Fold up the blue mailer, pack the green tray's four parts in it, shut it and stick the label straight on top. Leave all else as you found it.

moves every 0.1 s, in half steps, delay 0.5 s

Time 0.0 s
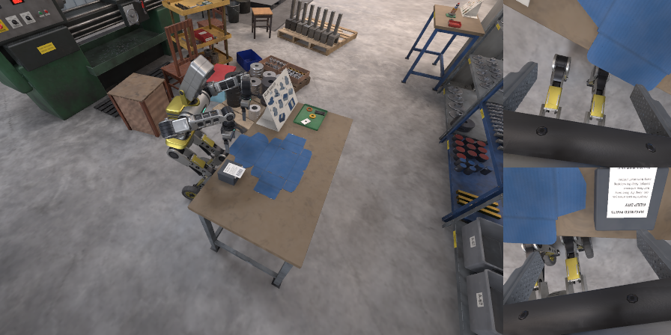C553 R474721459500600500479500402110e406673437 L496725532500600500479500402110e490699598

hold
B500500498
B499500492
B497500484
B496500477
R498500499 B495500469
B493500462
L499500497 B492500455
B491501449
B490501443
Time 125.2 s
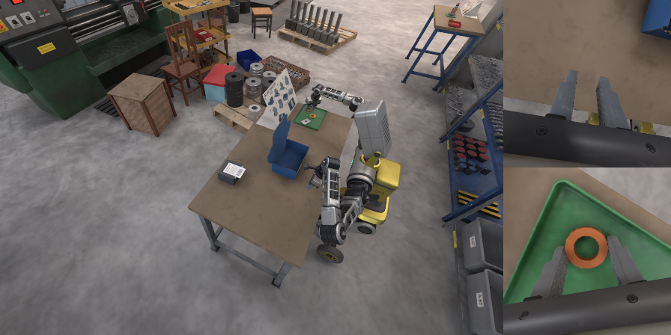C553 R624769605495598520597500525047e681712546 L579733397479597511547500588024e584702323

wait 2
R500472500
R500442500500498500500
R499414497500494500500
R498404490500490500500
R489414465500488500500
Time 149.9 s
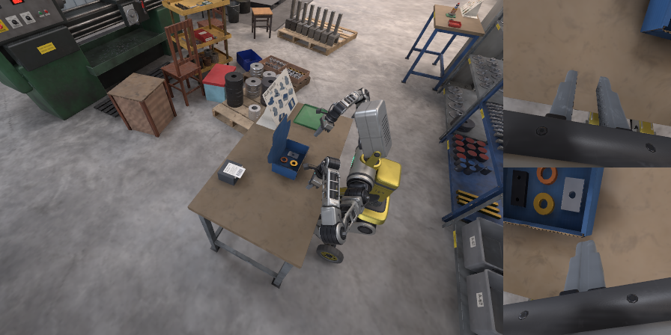C553 R605729488458591494508510599000e677693540 L579733397479597511547500588024e584702323

R473480532492468514500 L455496524513532514500
R474480530492468514500e522526509 L456494522513532514500
R475480528492468514500 L456496522513532516500
R474480530493470517500 L457496525513532516500
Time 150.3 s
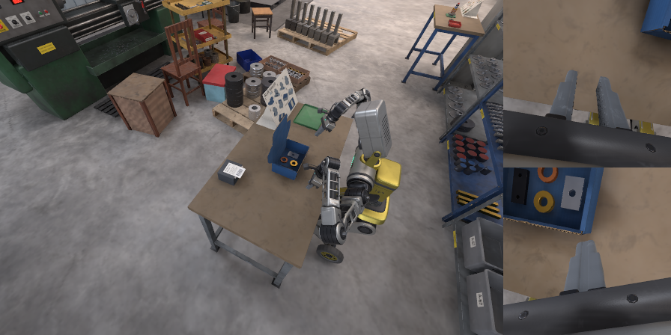C553 R605729488458591493506510599000e679694541 L579732397478597512548500588024e584702323

R473480532493470517500 L457494525513532516500
R474480530494468515500 L456494522511532515500e506512492
R477480529494468515500 L456494522512534514500e506512492
R477482527491468516500 L458494523513534514500e506514492
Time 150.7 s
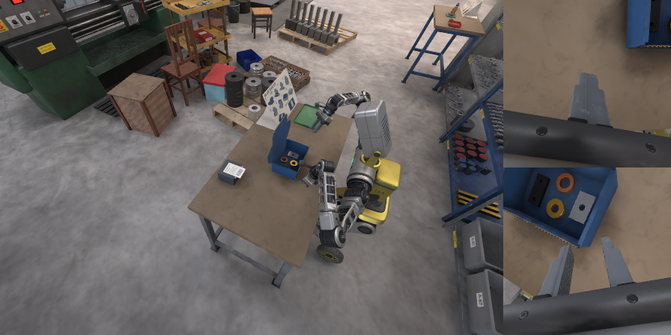C553 R599725495453585477481516597034e684700544 L569732402473592527568499574000e584707321

R477480529491468516500 L459496524513532516500
R477480529494468515500 L460494522513532516500
R477480527494468515500 L458496521513532514500
R477480527492468514500 L458496521513532514500
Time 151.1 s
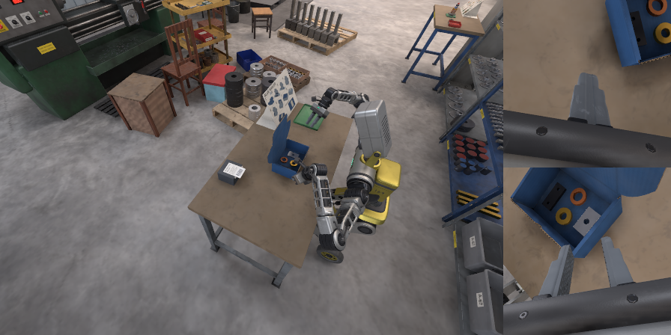C553 R594720502451577460456517588034e684705545 L559730407471586542584502555000e585711319

R479480530492468514500 L459494524511532515500
R475480533494470515500 L461494525511532515500
R460478537494472515500e431490484 L461496525513534516500
R441480536495474511500e407482469 L460496522513534516500
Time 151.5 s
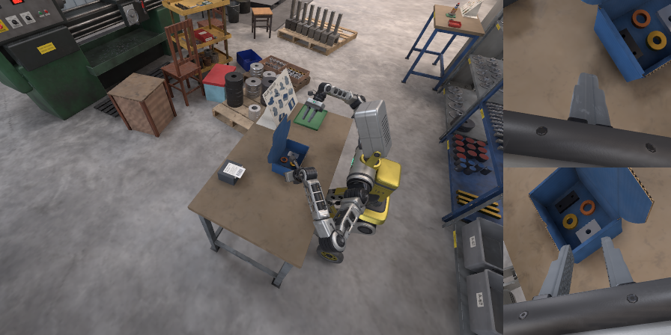C553 R589716508454569444434516574034e680708546 L550729412474578557594508532000e586713318

R422490519497484507500e401482458 L461494520513532514500
R415506496 L463494521513532514500
R430526461 L463496521513532516500
R448544434 L461496520513532516500
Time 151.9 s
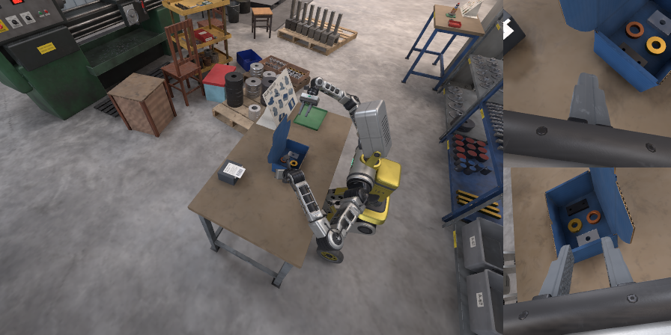C553 R583711515462561430417512555034e670709545 L541728418481570569598517509000e583714319

R463544430 L463494521513532516500
R469538439 L464494524513534516500e469496541
R476532449 L463498536511532515500e464496554
R480526459 L466504555510530513500e460498568
